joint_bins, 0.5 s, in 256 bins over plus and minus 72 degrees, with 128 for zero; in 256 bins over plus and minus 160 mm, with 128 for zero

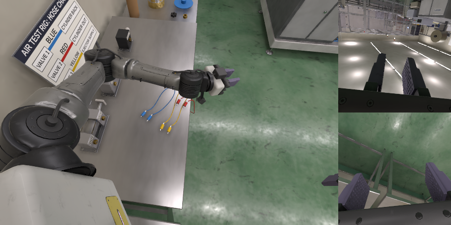R joints 75 37 -74 88 78 -97 48, 587 -217 285, 0 0 -100, 0 -100 0, 94. L joints 38 55 -54 118 -5 -44 67, 584 247 299, 95 -21 -21, 23 97 5, 30. Torso joints 491. Base. Head 58 64. Camera 193 53 769, 23 37 -90, 85 -53 0

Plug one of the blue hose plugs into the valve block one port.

128 128 128 128 128 128 128 255 106 145 136 128 67 196 114 82 128 128 128 128 128 128
